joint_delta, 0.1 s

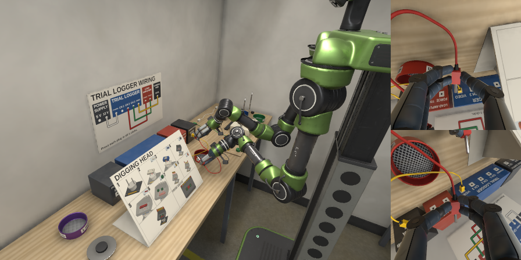R joints -28 11 111 -25 -104 -48, 582 3 154, 60 40 -70, 5 85 53, 10, tips 0 -15 144, 12 12 146, -12 12 146. L joints -36 -6 111 -60 -92 -66, 502 97 68, 59 4 -80, 20 96 20, 10, tips 0 15 145, 12 -13 145, -12 -12 146. Torso joints 664. Base. Camera 128 976 766, 39 -79 -47, -89 -46 4

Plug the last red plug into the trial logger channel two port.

R609534410724527494490t500523489i500481491m500482492 L549634400531429307490t500479491i500518492m500517492 B500500500
